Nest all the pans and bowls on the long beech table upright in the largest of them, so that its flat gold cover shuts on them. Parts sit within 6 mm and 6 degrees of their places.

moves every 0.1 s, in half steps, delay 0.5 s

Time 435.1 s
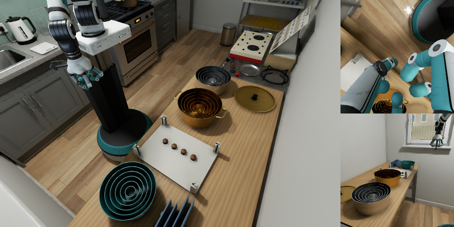C547 R399626414500600500562500579029t500486651i519494611m516522608r484522608l481494612e384500493

Rt500500498i494502501l505502502
Rt500504497i496501502l504501503
Rt500505497i496500503l503500503
Rt500506497i497500503l503500503
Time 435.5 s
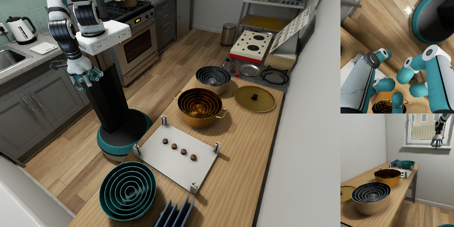C547 R399626414500600500562500579041t500468653i511497613m516522608r484522608l489497614e384500493

Rt500507496i498500504l502499504
Rt500507496i499500504l501499504
Rt500504497i500500504l500499504
Ri501499505l499499505
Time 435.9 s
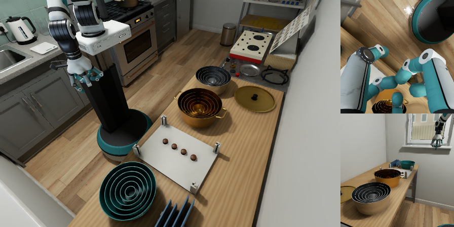C547 R399626414500600500562500579044t500464651i507499618m516522608r484522608l492499619e384500493

Ri501499505l499499505
Ri502499505l498499505
Ri502499505l497499505
Ri503499505l497499505
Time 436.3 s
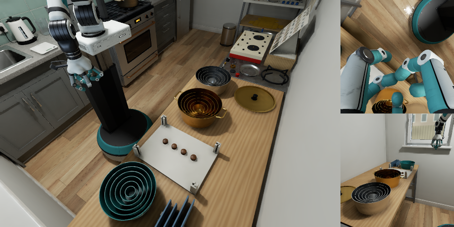C547 R399626414500600500562500579039t500472646i507498624m516522608r484522608l493498625e384500493

Ri503499505l497499505 B504499500
Ri503499505l497499505 B509498500
R500500500i503499505l497499505 B515497500
Ri503499505l496499505 B522495500
Ri504499504l496499505 B528494500
Ri504499504l495499504 B533493500
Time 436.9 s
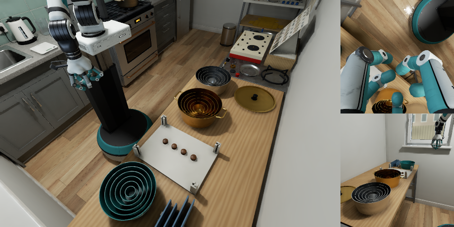C547 R399626414500600500562500579037t500474645i510497634m516522608r484522608l489496634e384500493

Ri505499504l495498504 B537492500
Ri504499504 B541491500
Rt500499501i503499503 B545490500
Rt500498502i502499502l499500501 B549489501
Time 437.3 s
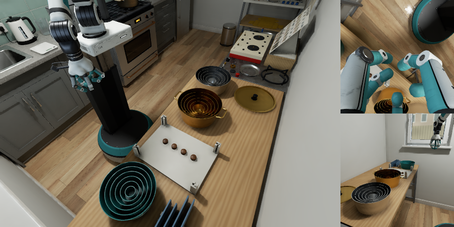C547 R402625410500600500562500579037t500474645i514495640m516522608r484522608l485495641e388500488

Rt500498501 B552489501
B553489500
B554488500
R500498502 B555488500
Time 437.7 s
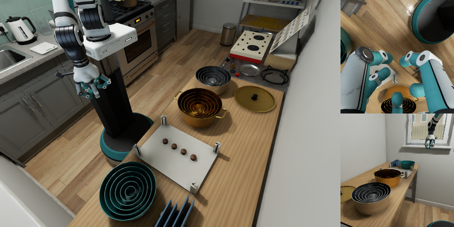C547 R413626398500600500562500579037t500474645i519494645m516522608r484522608l480493646e398500476

B555488500
B554489500
B552489500
B549489500
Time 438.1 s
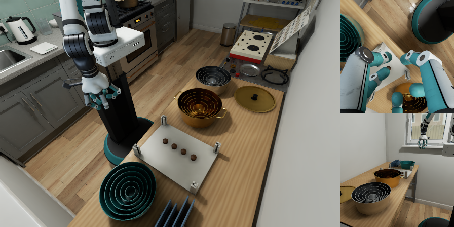C547 R428626380500600500562500579039t500472646i521493647m516522608r484522608l479493647e413500459

B546490500
B542491500
B538492500
B534493501
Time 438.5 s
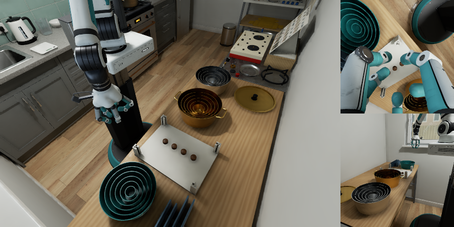C547 R443626361500600500562500579039t500472646i521493647m516522608r484522608l479493647e428500440

B529494501
B523495500
B517496500
B510497500
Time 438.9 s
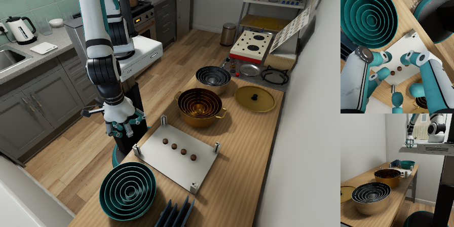C547 R456626345500600500562500579039t500472646i521493647m516522608r484522608l479493647e441500424

B504499500
hold
hold
hold
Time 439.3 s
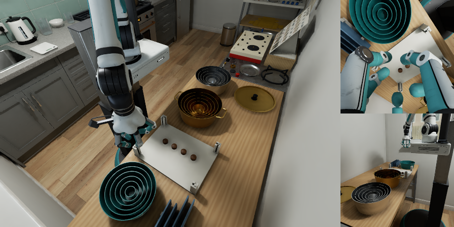C547 R465626335500600500561500579039t500472646i521493647m516522608r484522608l479493647e450500414

hold
hold
hold
hold
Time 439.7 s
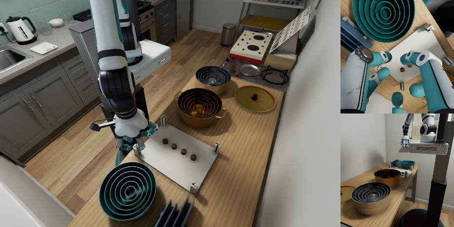C547 R466626334500600500561500579039t500472646i521493647m516522608r484522608l479493647e451500412

R498502502
R500510502e500512500
R500526502e500528502
R500538502e500540500
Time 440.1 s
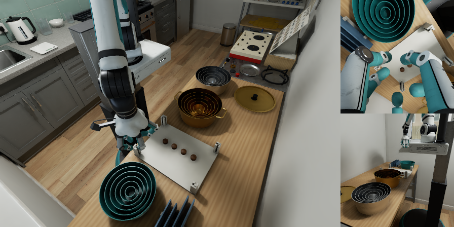C547 R467626333500600500561500579039t500472646i521493647m516522608r484522608l479493647e451500412

R498548502e501544494
R498548500e501544494
R498546500e501544496
R500540502e500542500
R500538502e500540502
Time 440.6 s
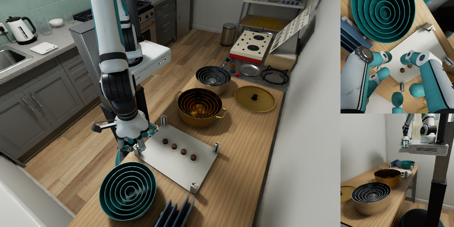C547 R467629334500600500561500579039t500472646i521493647m516522608r484522608l479493647e451503412

R498540502e500540500
R498538502e500540500
R500536502e500540502
R500536502e500540502
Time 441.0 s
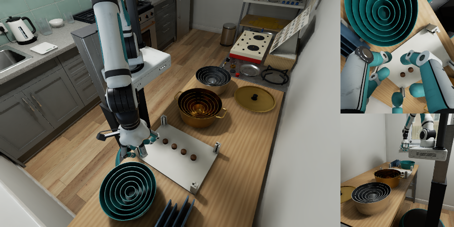C547 R467639333500600500561500579039t500472646i521493647m516522608r484522608l479493647e452512411

R498536502e500540502
R498526502e499538508
R500512502e499522506
R500502502
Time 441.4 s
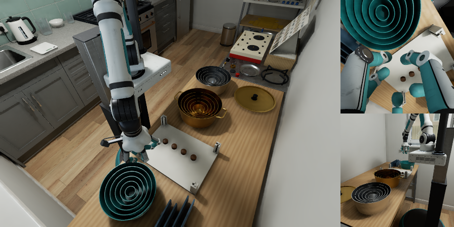C547 R467648334500600500561500579039t500472646i521493647m516522608r484522608l479493647e452521411

hold
hold
hold
R513500520
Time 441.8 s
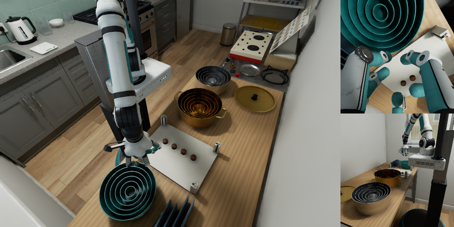C547 R467656334500600500561500579039t500472646i521493647m516522608r484522608l479493647e451529412

R530500541500502500500
R545498562
R555498577500502500500
R563498587500504500500
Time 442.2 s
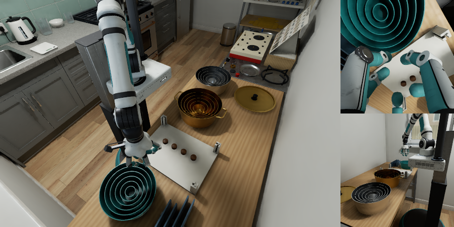C547 R467656334500600500561500579039t500472646i521493647m516522608r484522608l479493647e451530412

R565498589500504498500
R565498589500504498500
R565500589
R567500589502504498500
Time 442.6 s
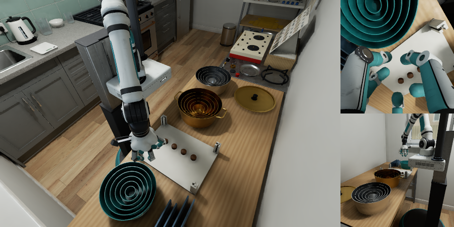C547 R472656341499600500562500578039t500472646i521493647m516522608r484522608l479493647e452528417

R567500589502504498500
R565500589
R565498589502504498500
R567498589
